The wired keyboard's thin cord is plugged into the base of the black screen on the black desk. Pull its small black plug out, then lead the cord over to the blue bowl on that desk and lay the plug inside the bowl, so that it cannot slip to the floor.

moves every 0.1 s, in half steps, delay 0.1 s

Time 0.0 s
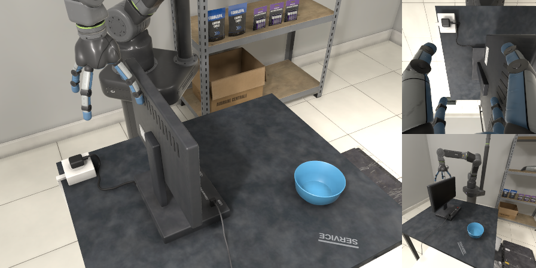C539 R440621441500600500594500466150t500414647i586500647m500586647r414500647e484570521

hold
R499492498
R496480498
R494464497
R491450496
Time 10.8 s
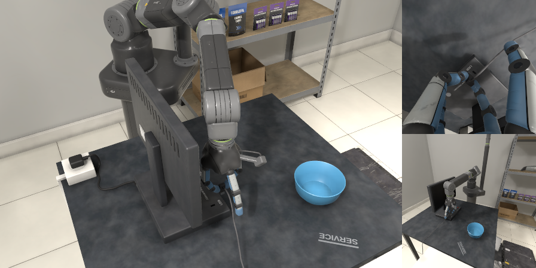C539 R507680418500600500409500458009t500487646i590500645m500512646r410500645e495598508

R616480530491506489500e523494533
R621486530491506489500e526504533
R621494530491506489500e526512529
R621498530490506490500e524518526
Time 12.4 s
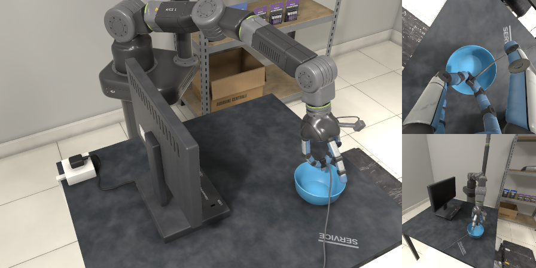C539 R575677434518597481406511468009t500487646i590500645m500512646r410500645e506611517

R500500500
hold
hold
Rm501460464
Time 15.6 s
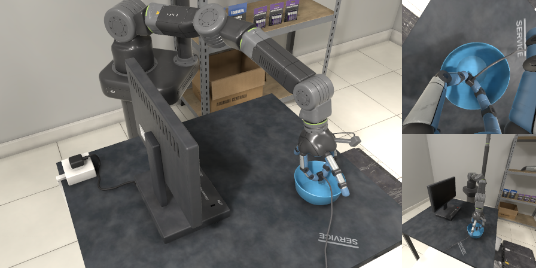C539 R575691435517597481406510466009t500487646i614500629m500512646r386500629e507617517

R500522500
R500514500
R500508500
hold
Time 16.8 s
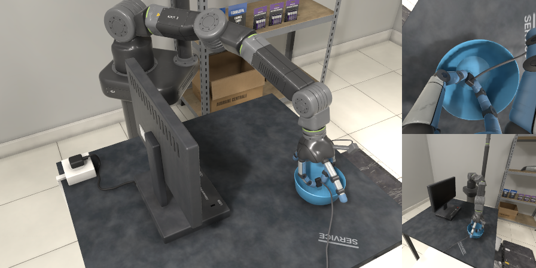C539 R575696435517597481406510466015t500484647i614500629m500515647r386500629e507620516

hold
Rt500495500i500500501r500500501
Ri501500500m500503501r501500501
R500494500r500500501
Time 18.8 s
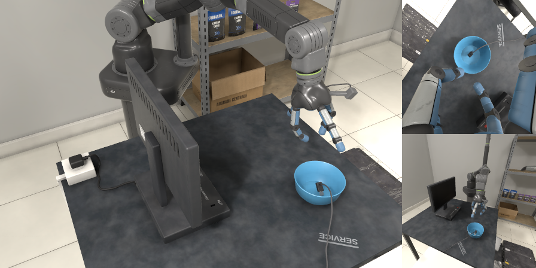C539 R568658442517597481406510466031t500476646i615500629m500524647r386500630e506594530

hold
hold
hold
hold
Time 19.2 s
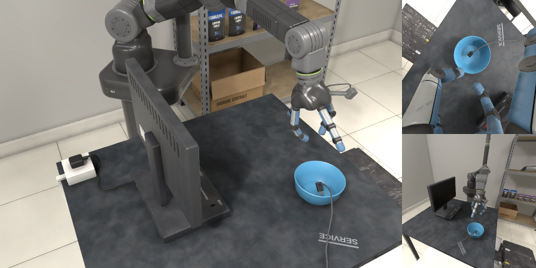C539 R568658442517597481406510466031t500476646i615500629m500524647r386500630e506594530

hold
hold
hold
hold
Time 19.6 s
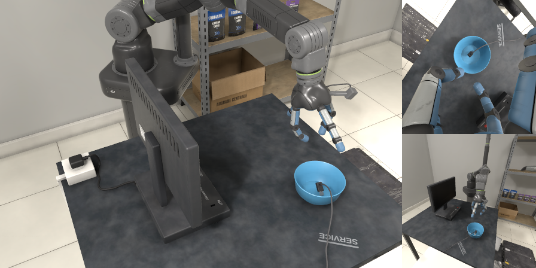C539 R568658442517597481406510466031t500476646i615500629m500524647r386500630e506594530

done
